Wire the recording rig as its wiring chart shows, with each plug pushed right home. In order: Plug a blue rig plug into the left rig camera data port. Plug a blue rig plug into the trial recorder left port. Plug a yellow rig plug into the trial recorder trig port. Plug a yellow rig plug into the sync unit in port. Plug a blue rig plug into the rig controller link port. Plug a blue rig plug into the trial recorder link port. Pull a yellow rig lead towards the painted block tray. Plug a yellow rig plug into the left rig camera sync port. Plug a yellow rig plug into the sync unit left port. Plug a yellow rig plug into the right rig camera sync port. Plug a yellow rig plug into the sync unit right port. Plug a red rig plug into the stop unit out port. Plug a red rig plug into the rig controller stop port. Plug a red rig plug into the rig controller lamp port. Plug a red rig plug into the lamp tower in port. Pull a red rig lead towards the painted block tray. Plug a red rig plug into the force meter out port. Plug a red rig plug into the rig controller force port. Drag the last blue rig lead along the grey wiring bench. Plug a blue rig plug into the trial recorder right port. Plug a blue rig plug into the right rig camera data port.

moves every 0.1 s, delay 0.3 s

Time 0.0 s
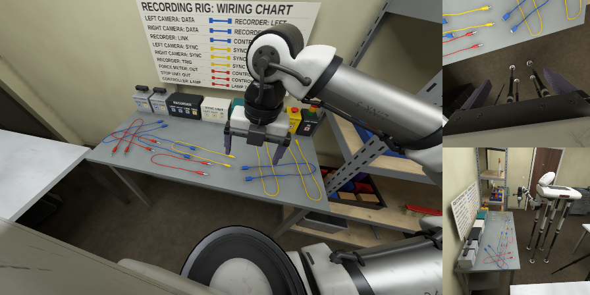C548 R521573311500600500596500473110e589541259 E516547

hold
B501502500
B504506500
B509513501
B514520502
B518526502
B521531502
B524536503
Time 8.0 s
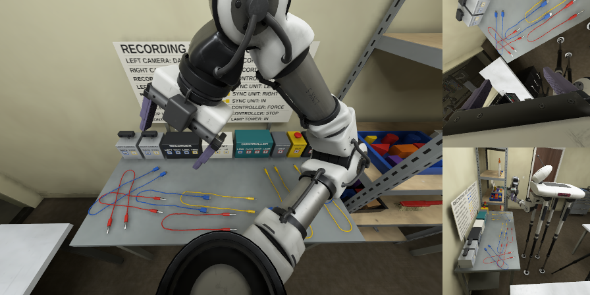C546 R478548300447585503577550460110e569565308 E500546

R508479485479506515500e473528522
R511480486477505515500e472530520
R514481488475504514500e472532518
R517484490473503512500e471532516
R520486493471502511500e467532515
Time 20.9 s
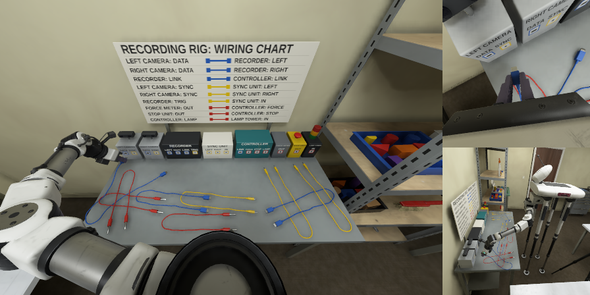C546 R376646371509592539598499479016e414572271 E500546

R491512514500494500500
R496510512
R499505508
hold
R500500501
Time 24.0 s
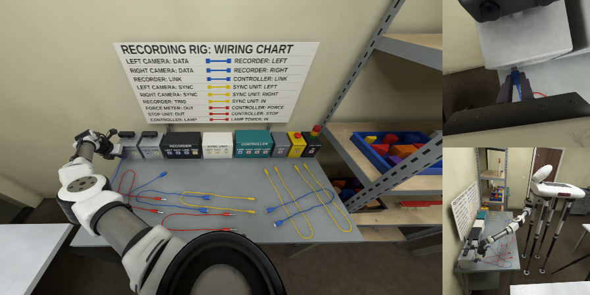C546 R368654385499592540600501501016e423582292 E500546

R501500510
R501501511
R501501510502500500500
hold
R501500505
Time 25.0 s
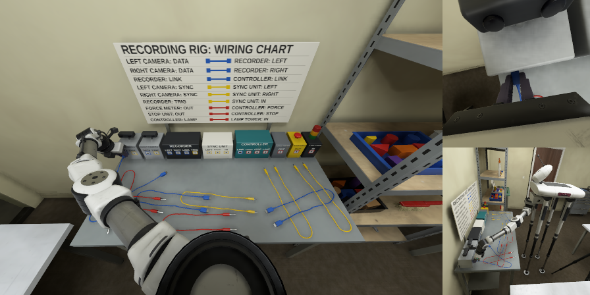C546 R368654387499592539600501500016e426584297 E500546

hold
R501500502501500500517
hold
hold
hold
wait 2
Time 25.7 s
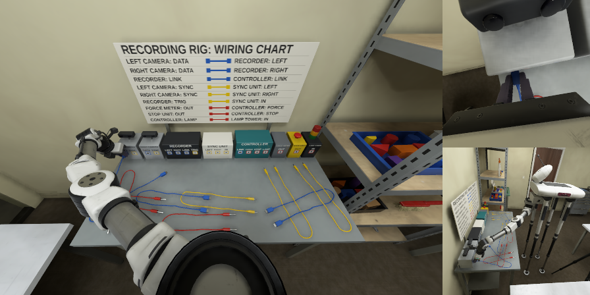C546 R368654387499592540600501500016e425584296 E500546

hold
hold
R500495498
R502485494
R507475488500503500500
R515471482500508500500
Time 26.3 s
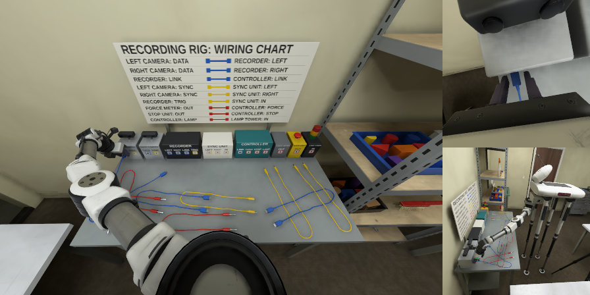C546 R368654388499592540600500500033e425584296 E500546

R527475478500514500500e483468458
R539483476500520500500e486471458
R547492476500523500500e489480462
R552498479500523499500e492490466
R554503481500522499500e494494473
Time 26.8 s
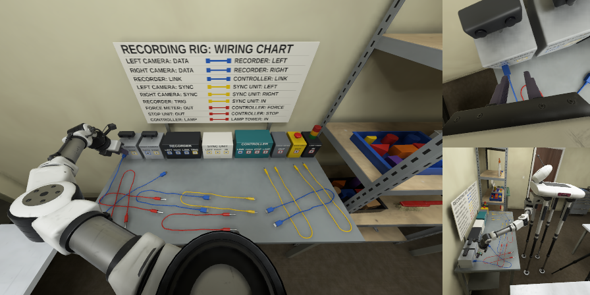C546 R376642380504592540599501487033e417573281 E500546

R556507483500521499500e496497477
R554510485500521499500e497501484
R550513486500521500500e498504489
R543515488499520500500e498509496
R536517490499518499500e499509499
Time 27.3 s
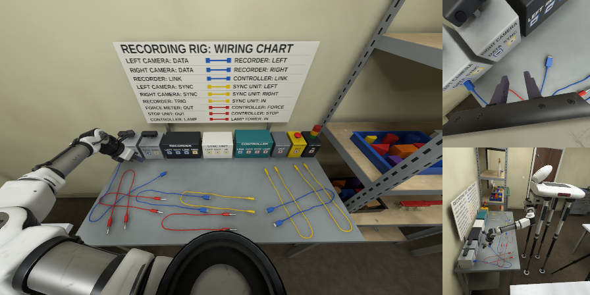C546 R402642369519591536587501451033e413566264 E500546

R528517493500514499500e499511501
R521520494500510499500e500511500
R513516496500506500500e499509500
R507514498e500506502
R503508499e500503501
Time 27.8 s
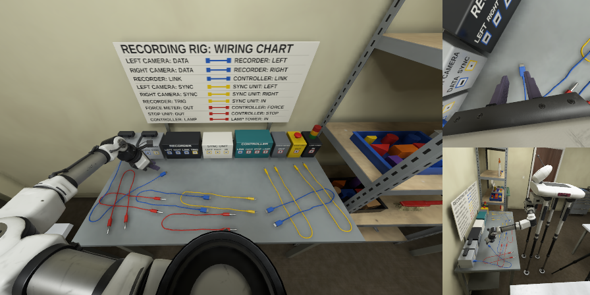C546 R421650364529591528569500427033e413569261 E500546

hold
hold
hold
hold
hold
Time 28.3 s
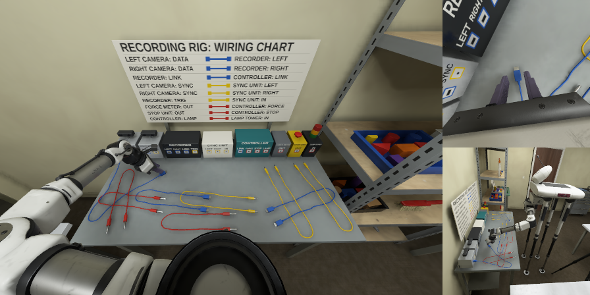C546 R424654363530591527566500425033e412571262 E500546

R500509501500501500500
R501516501500502500500
R501520501
R500519500
R500515500
R500512500e500502504
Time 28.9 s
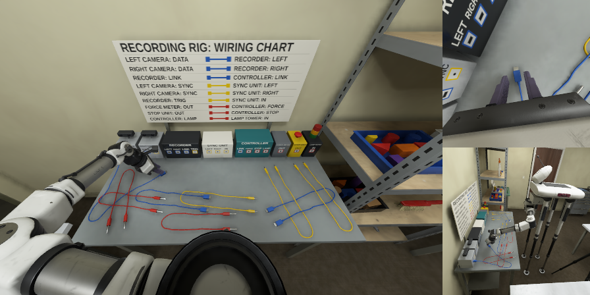C546 R424657363531591527565500424033e412573263 E500546

hold
R500502500
hold
R500500500499501500500
hold
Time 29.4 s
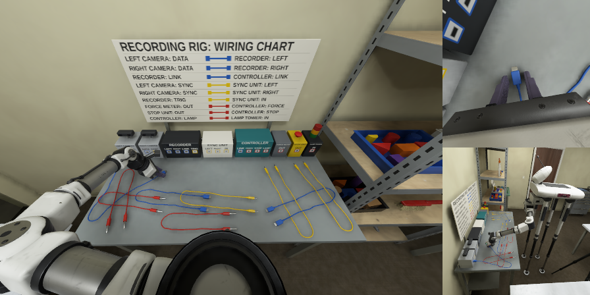C546 R424663363531591527565500424033e413576264 E500546

hold
hold
R500500500500500500467
hold
hold
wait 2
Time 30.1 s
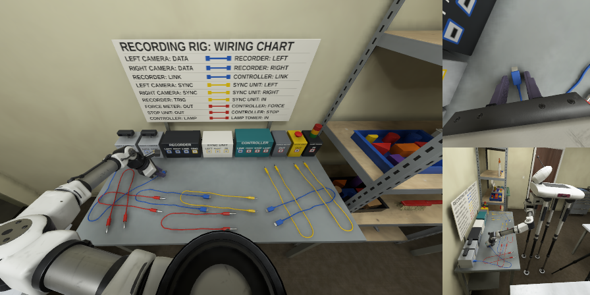C546 R424663363531592525564500423033e413576265 E500546

hold
R500499500
R500491500
R500482501501499500500
R501473503501495500500
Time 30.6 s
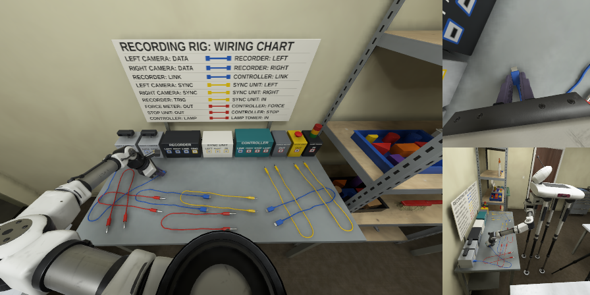C546 R424663363531592525564500423016e413576265 E500546

R502469505500489500500
R504471508500482500500e501472497
R505476511500476500500e503469501
R506484513500472499500e505468505
R506492513500471499500e508468511
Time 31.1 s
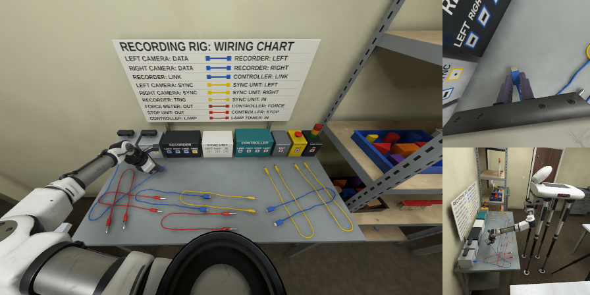C546 R425654365529591528570500428016e413570263 E500546

R506497513501471500500e510467515
R505500513500473500500e509478517
R504503513500476500500e506491516
R502506514500480500500e503502515
R502508517501485500500e501511515
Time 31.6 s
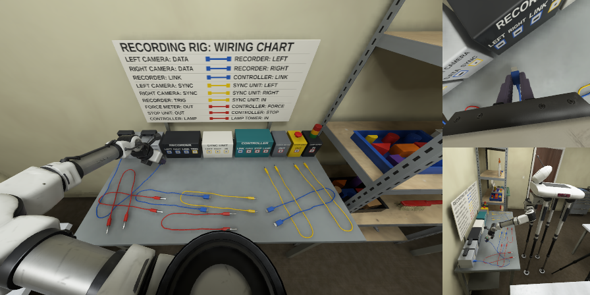C546 R428647371513591539595500468016e416554266 E500546

R501509519500490500500
R501508516
R500506512
hold
hold
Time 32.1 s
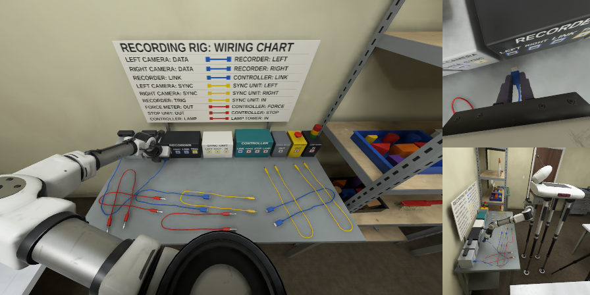C546 R429650379500591541600500499016e418556275 E500546

hold
R500500500
hold
hold
hold
hold
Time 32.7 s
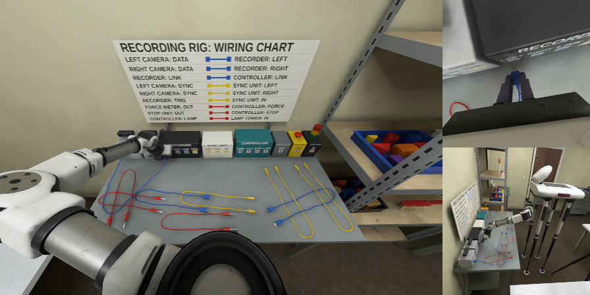C546 R429652382500591541600500500016e418558278 E500546

hold
R501500504500499500500
R502500507
R502501508500499501500
R501500507
R500500506
R500500505
R500500505
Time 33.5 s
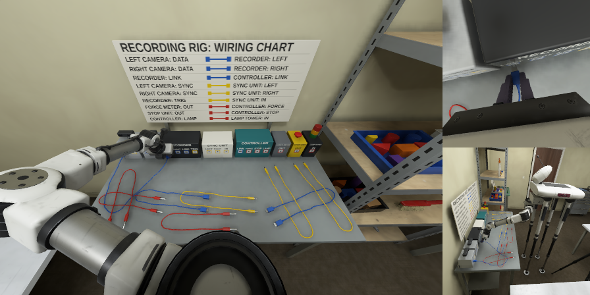C546 R429652384499591541600501501016e419558280 E500546

R500500506
R500500508
R500500509
R500500510
R500500511
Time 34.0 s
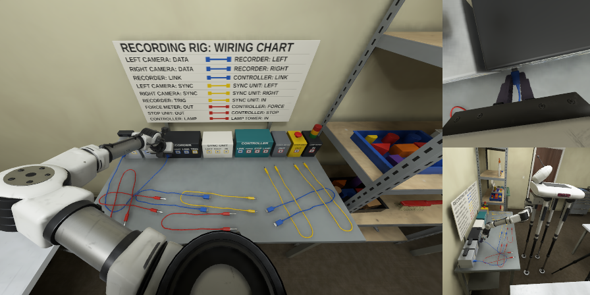C546 R429652386499592540600501501016e419559282 E500546

R500500509
hold
R500500505502500500500e501498502
R500500502
hold
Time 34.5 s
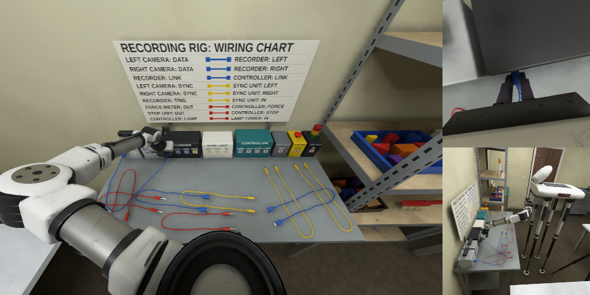C546 R429652388499592539600501501016e420560284 E500546

hold
hold
R500500502501500500512
hold
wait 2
R500500502500500500500
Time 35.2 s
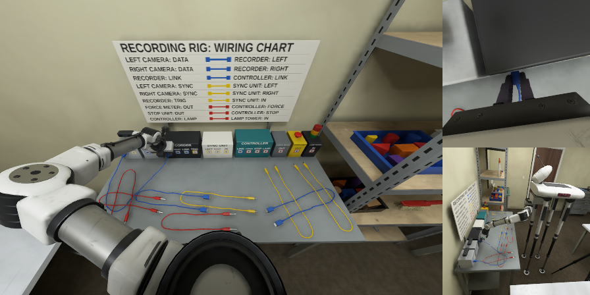C546 R429652387499592540600501501016e420559283 E500546

hold
R502495498
R506485493
R516477489
R530476487500499500500
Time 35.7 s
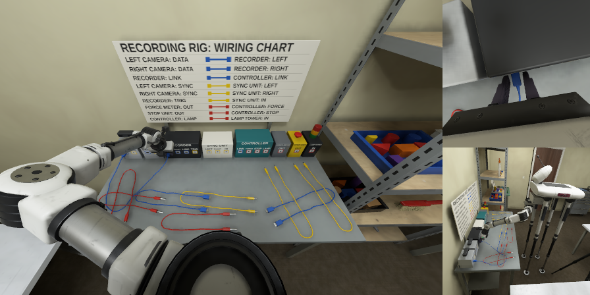C546 R429652388499592540600501501028e420559283 E500546

R543480487500498500500e503482494
R553486487500497500500e502493499
R559491488e502501505
R562493491500498499500
R562495492500497499500
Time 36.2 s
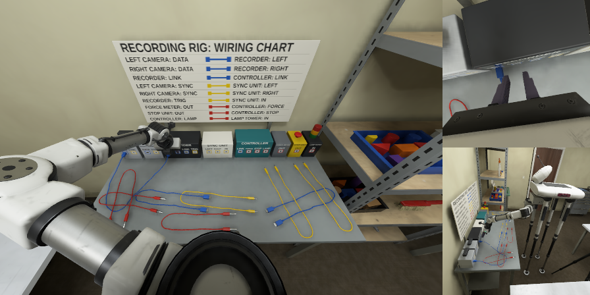C546 R443642382498591540600501503028e421551280 E500546

R562497493
R562499493500498500500e512509529
R563500494500498500500e513514532
R563501495500498499500e519510536
R563500496500498499500e526504539
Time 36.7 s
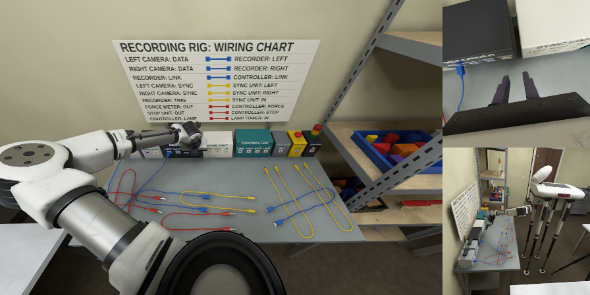C546 R475639378496591541600501507028e424550287 E500546

R563501496500498500500e531503541
R563501496500498500500e534505541
R563502497500498500500e537506540
R563502497e542507539
R563503497500498499500e546509537
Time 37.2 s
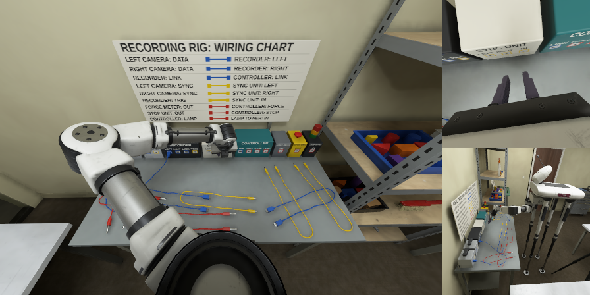C546 R507639375495591540599501511028e435554305 E500546

R563503498500498499500e548509534
R563504498500498500500e550509531
R563504498500498500500e554510528
R563504498e556511524
R562505498500498499500e558512520
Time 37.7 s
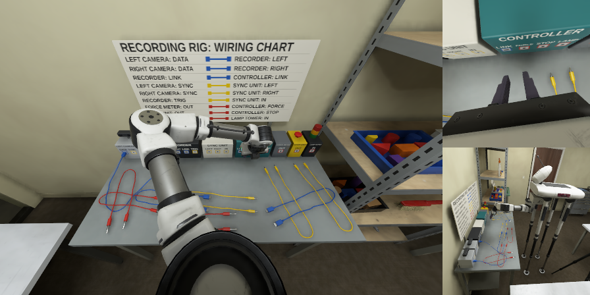C546 R539640374494591540599500515028e457558325 E500546

R562506498500498499500e559513516
R562507499500498500500e558512511
R561508499500498500500e560514507
R559509499500497499500e557516503
R555509500e553513499
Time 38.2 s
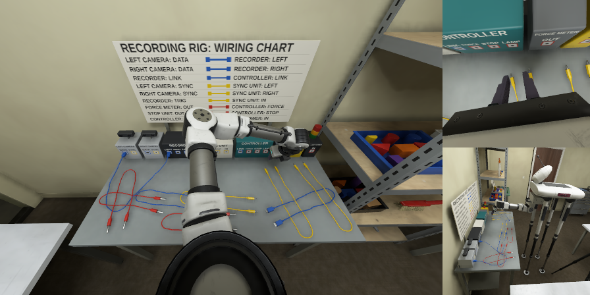C546 R571643373492591540598500518028e486564337 E500546

R548510500501498500500
R539511500
R531512500500499499500
R521512501
R513511501
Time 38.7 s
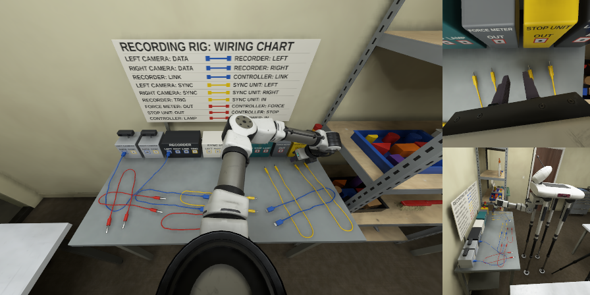C546 R599647373490591540597501523028e515570338 E500546

R506508500501500500500
R502504500
hold
hold
hold
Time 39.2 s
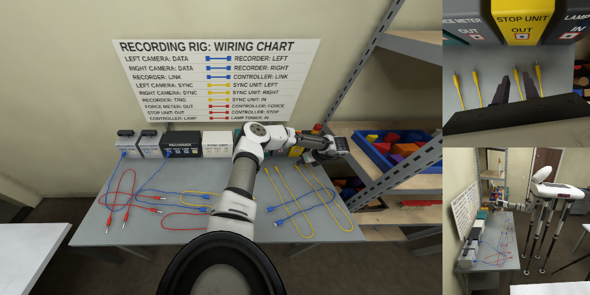C546 R607652373491591540597500523028e526576336 E500546

hold
R498509501500499500500e501502499
R497517502499498500500e501505499
R497522502499498500500
R498522500500498500500
R499516501
R500512500
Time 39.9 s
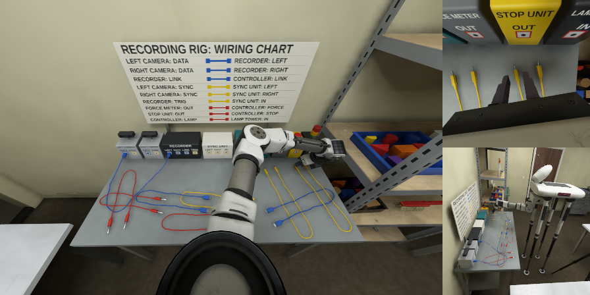C546 R606658373490591540597500525028e526579336 E500546

R500506500
R500502500
hold
hold
R500500500
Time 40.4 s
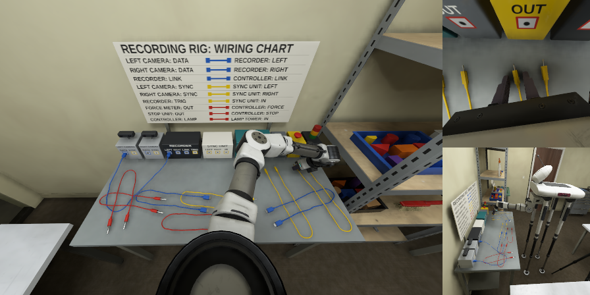C546 R606665373489591539596500526028e527583335 E500546

hold
hold
R500500500500500500472
hold
hold
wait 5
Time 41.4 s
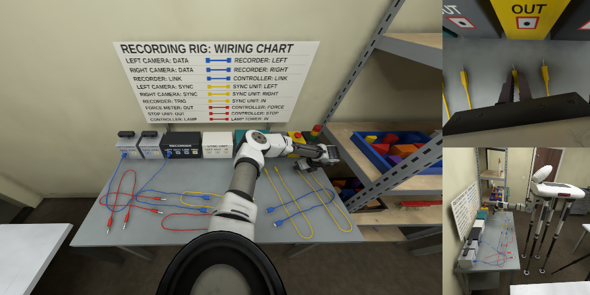C546 R606665373489591539596500526010e527583335 E500546

R499495500
R496486500
R487477500
R475471499500501500500e472478508
R461472499500502500500
R449474499499503501500e447477507
R440479499499504501500e438477503
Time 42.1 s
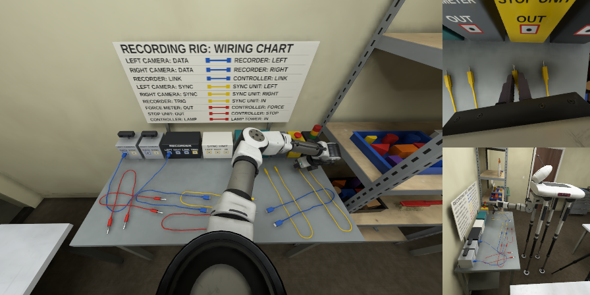C546 R604660373490591540596500526010e524580336 E500546

R436483499500504501500e436480499
R435488499500503500500e435483494
R435489500500503500500e436483489
R434494499499503501500e437486484
R434494499499503501500e438486479
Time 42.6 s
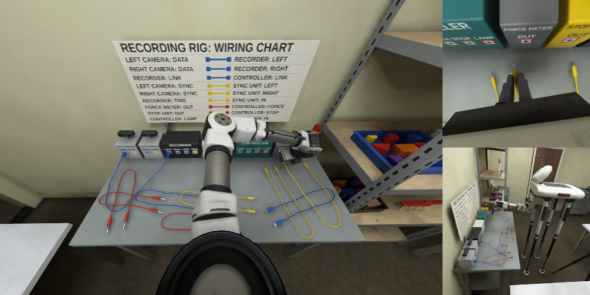C546 R578647373492591540598500521010e497568338 E500546

R434496500500503501500e441488475
R434497500500503500500e442488470
R434499500500503500500e444491466
R434499500500503500500e447491462
R434501500500503501500e452491460
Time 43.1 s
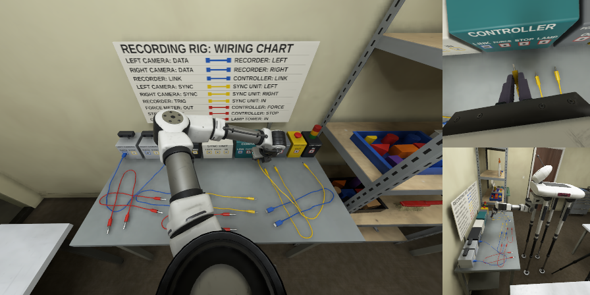C546 R545644372494591540599500515010e465561330 E500546

R434502500500503501500e457492458
R434503501500503500500e461494456
R434505501500503500500e465495456
R435506502500503500500e470498458
R437508503500504500500e475500461
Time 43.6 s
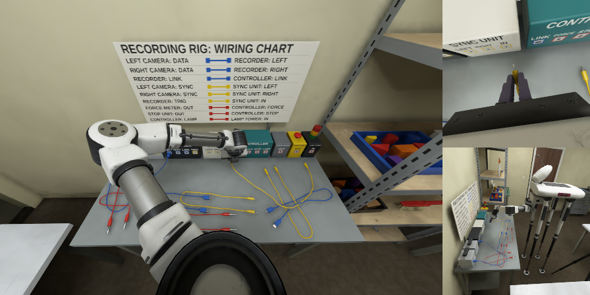C546 R511644372496591541600500510010e438557310 E500546

R442510505499504500500e481501467
R448510507500503501500e487503476
R458511510500502501500e491505485
R469511512500502500500e496507495
R480511513
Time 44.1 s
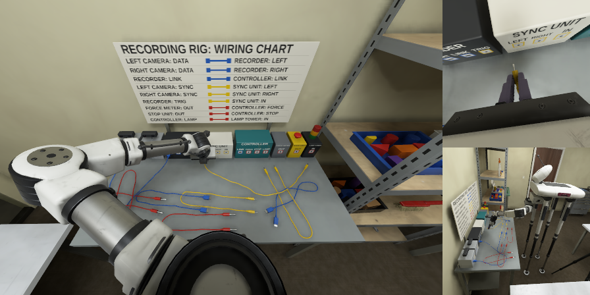C546 R479648374499592540600500503010e424556289 E500546

R489508512
R496505509
R499502505
hold
hold
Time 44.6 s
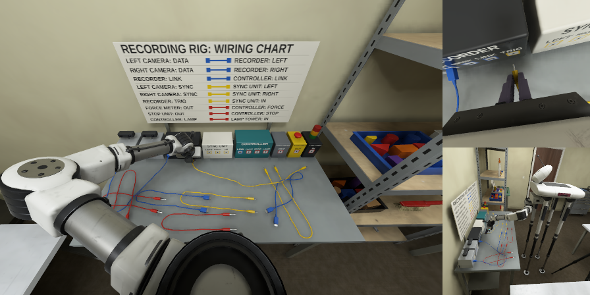C546 R464653379500592540600500500010e421559286 E500546

hold
hold
hold
hold
hold
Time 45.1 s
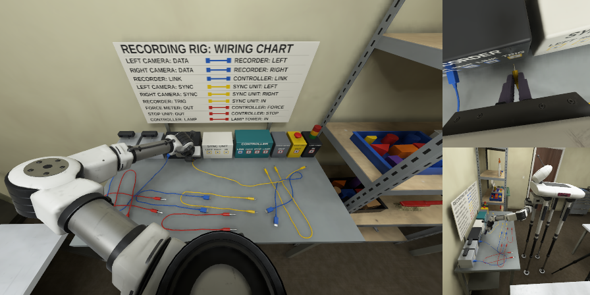C546 R464654381500592540600500501010e422560287 E500546

R502500502499501500500
R504499504498501500500
R505499506498501500500
R503499506498500500500
R502500505
R501500504499500500500
R500500505
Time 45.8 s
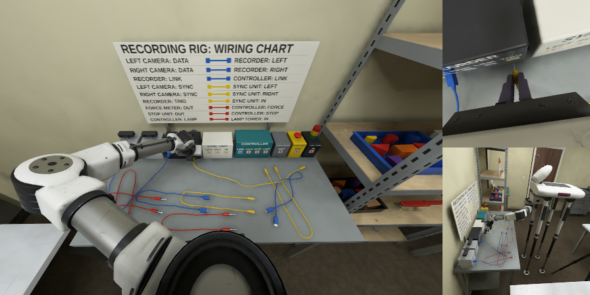C546 R465653382500592539600500499010e423560289 E500546

R500500505
R500500506
R500500509
R500500512
R501502512
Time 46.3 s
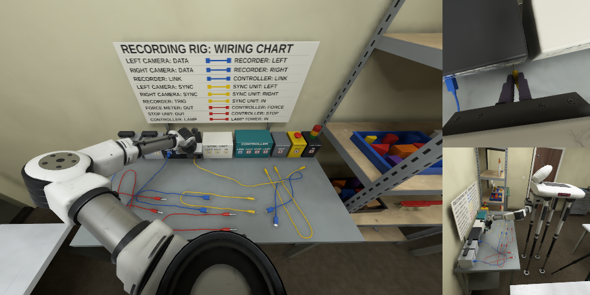C546 R466653384500593537600500500010e424561292 E500546

R501501511
R501500512e504501507
R501500512e503500505
Re501501502
R501500505
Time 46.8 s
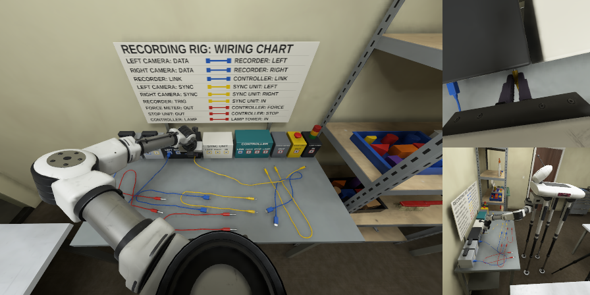C546 R465653387500594535600500500010e425562294 E500546

R501500502
hold
hold
hold
R501500502501501500518
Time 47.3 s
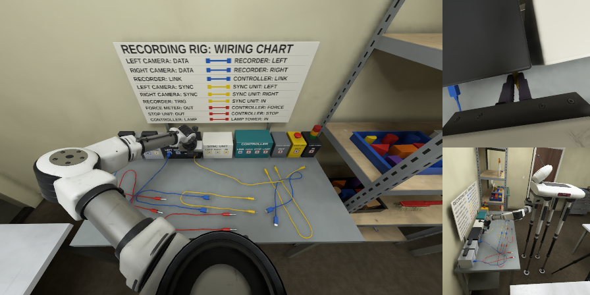C546 R465653388500593536600500500010e425562294 E500546

hold
hold
hold
hold
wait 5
R502495498
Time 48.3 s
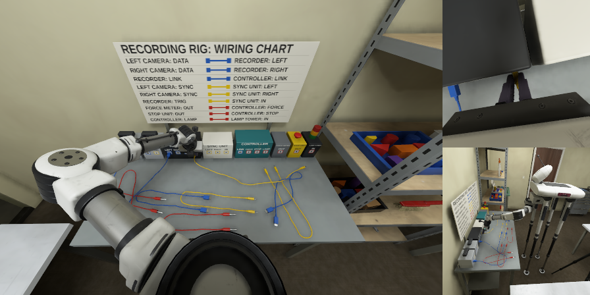C546 R465653388500593536600501500010e425562294 E500546

R505485494
R514477490500502500500e500482493
R527476486500506500500e502479495
R542480485500511500500e505485502
R553485486500515500500e507488507
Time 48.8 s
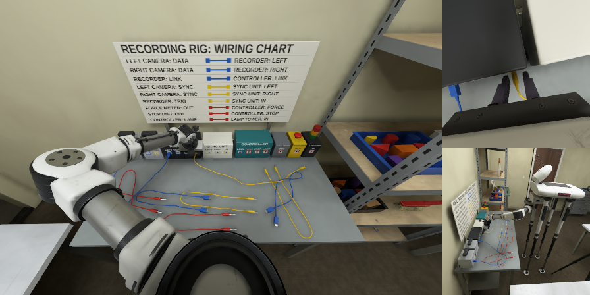C546 R467651387500593537600500499028e425560293 E500546

R559490488501517500500e511492514
R561494489501516499500e513498519
R562497490500515499500e516501524
R563498492500514500500e520502528
R563500493500514500500e525503531
